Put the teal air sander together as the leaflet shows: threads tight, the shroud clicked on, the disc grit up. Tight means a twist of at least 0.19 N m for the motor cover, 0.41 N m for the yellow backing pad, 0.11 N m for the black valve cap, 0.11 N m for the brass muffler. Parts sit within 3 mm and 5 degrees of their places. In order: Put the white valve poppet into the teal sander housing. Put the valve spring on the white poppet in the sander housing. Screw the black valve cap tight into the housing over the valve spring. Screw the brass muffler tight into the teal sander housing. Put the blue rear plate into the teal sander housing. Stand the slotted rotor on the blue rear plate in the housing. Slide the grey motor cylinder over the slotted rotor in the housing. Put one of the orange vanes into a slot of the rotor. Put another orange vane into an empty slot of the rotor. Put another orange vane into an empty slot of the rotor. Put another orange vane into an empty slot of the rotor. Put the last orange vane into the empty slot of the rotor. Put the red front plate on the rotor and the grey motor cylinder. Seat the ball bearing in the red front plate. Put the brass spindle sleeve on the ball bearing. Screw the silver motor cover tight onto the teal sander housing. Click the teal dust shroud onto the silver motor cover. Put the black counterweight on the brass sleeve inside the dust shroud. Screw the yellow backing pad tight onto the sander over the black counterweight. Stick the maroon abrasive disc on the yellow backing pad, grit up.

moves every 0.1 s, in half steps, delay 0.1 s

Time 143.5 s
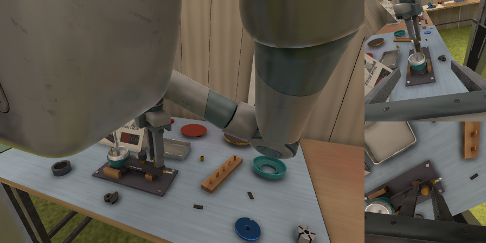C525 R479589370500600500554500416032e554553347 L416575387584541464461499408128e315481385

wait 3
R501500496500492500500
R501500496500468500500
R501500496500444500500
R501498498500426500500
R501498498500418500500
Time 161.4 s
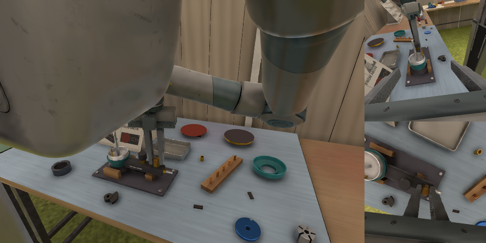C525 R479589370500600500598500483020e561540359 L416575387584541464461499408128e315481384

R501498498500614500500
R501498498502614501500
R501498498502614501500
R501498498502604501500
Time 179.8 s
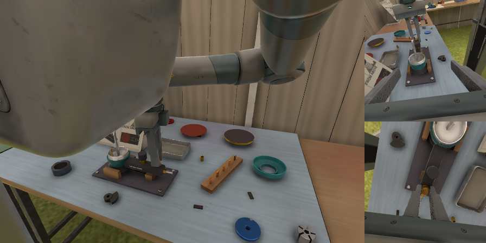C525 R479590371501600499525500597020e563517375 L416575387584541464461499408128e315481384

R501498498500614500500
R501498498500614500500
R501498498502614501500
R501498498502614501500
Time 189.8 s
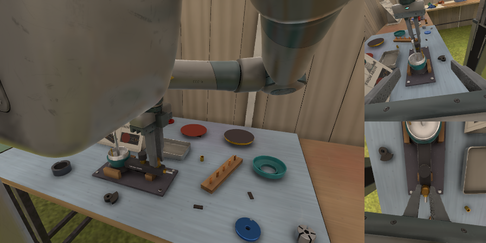C525 R479590370501600499558500581020e563524371 L416575387584541464461499408128e315481384

R501500498500566500500
R501500498500550500500
R501500498500542500500
R501500498502540501500
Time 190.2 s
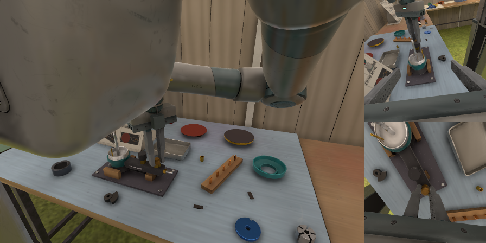C525 R479590370501600498586500551020e563530366 L416575387584541464461499408128e315481384

R501498498502538501500
R501498496500538500500
R501498496500538500500
R501498498500494500500
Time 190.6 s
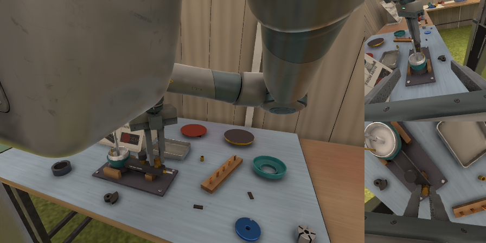C525 R479590370500600499594500533020e562534364 L416576387584541464461499408128e315481385

hold
hold
hold
hold
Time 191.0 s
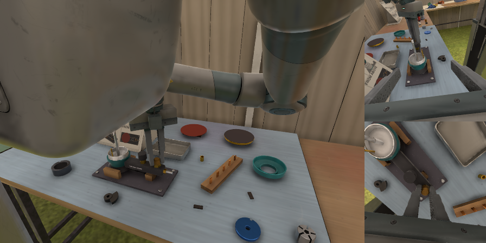C525 R479590370500600499594500534020e562534364 L416575387584541464461499408128e315481385

R501498498500500500515
R501498498500502500512
hold
hold
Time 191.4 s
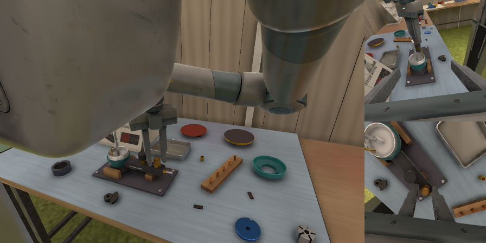C525 R479589371500600499594500535032e562533364 L416575387584541464461499408128e315481385

hold
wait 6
R501500496500492500500
R501500496500468500500
R501498496500444500500
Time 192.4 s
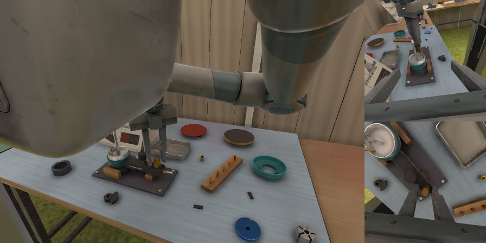C525 R479589371500600499594500534032e562533364 L416575387584541464461499408128e315481384

R501498496500426500500
R503498497500416500500
R501498498500414500500
R503498499500412500500
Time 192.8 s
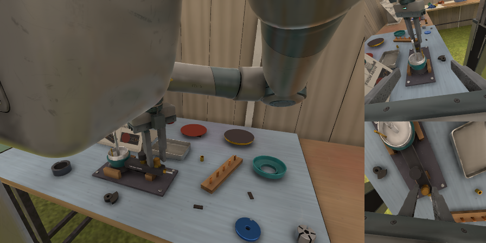C525 R479590370501600499578500563032e563529368 L416575387584541464461499408128e315481384

R501498498499412502500
R501498496499412502500
R503498497500420500500
R501498498500444500500
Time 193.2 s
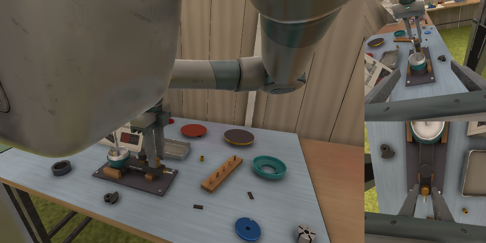C525 R479590370501600499541500591032e563522372 L416575387584541464461499408128e315481385

hold
R501498498
hold
R501498496500498500500
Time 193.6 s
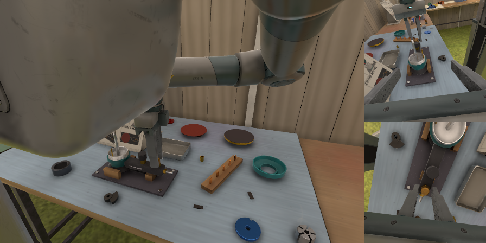C525 R479589371501600499518500598032e563518374 L416575387584541464461499408128e315481384

hold
hold
R501500498500500500496
hold
R501500498500500500496
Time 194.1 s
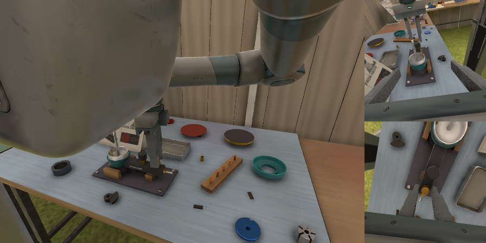C525 R479589371501600499517500598028e563518375 L416575387584541464461499408128e315481384

hold
R501498496500500500496
hold
R501498498500500500496
